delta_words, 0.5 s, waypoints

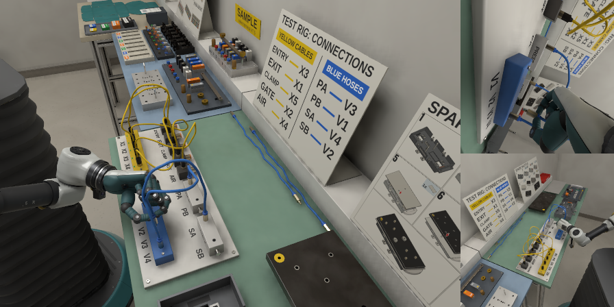R -158 536 428, 50 24 -83, 86 -3 50, 0, tips 18 36 105, 19 56 107, 7 45 63, -10 43 56, -22 41 51. Base. Camera 1480, 0 64 77, 100 0 0

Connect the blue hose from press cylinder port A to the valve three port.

R down 7 away 1 tipaway 0 open 1t503520488i504481487m500500500r500499500l501500501 B500500500
